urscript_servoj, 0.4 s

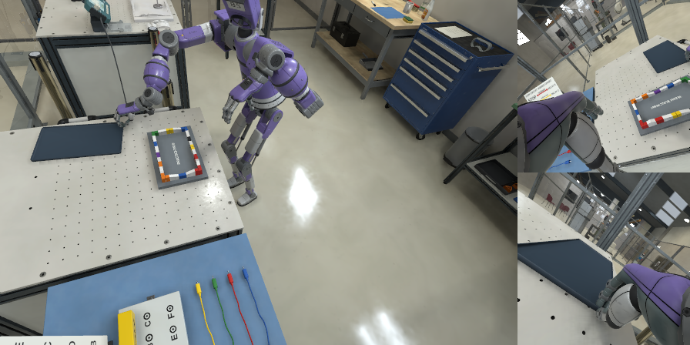R joints 108 11 -123 65 -145 60 -70, 694 -99 15, 32 -13 -94, 88 -34 34, 0, tips 15 43 123, 23 56 125, 6 56 124, -10 43 56. L joints 42 84 26 108 88 -101 15, 376 442 351, 0 0 -100, -100 0 0, 96, tips 15 12 123, 21 -106 124, 4 -106 125, -13 -107 122. Torso joints 473. Base. Camera 848 1121 978, -44 -49 -75, -81 57 11
servoj([1.8772, 0.1956, -2.1493, 1.1429, -2.5333, 1.0541, -1.2132]) # right
rq_move(255) # right
set_thumb([0.015, 0.043, 0.123]) # right
set_index([0.023, 0.056, 0.125]) # right
set_middle([0.006, 0.056, 0.124]) # right
set_ring([-0.010, 0.043, 0.056]) # right
servoj([0.7276, 1.4720, 0.4523, 1.8790, 1.5313, -1.7616, 0.2680]) # left
rq_move(0) # left
set_thumb([0.015, 0.012, 0.123]) # left
set_index([0.021, -0.106, 0.124]) # left
set_middle([0.004, -0.106, 0.125]) # left
set_ring([-0.013, -0.107, 0.122]) # left
set_torso([0.473])
set_base([0.000, 0.000, 0.0000])

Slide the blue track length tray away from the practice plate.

servoj([1.8524, 0.1716, -2.1455, 1.0134, -2.5125, 0.9627, -1.2795]) # right
rq_move(254) # right
set_thumb([0.017, 0.052, 0.119]) # right
set_index([0.023, 0.053, 0.123]) # right
set_middle([0.006, 0.052, 0.123]) # right
servoj([0.7272, 1.4761, 0.4487, 1.8774, 1.5338, -1.7569, 0.2684]) # left
